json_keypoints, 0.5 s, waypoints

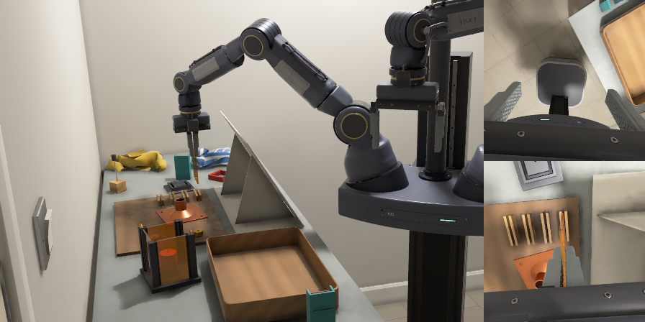R 34 -725 163, 0 0 -100, -61 79 0, 3. L 446 2 354, 0 0 -100, 0 -100 0, 110. Base. Camera 1642 215 700, -86 -41 -30, -42 91 -6
{"right": {"points": [34.6, -725.4, 283.1, 41.4, -734.5, 163.1, 27.2, -715.9, 163.2]}, "left": {"points": [446.0, 1.8, 474.4, 445.8, -63.0, 354.2, 445.8, 67.0, 354.5]}, "base": [0.0, 0.0, 0.000]}

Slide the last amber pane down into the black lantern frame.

{"right": {"points": [40.0, -723.4, 334.2, 46.1, -731.1, 214.1, 33.7, -714.9, 214.2]}, "left": {"points": [445.9, 1.4, 474.3, 445.8, -63.3, 354.1, 445.8, 66.7, 354.4]}, "base": [0.1, 0.1, 0.000]}
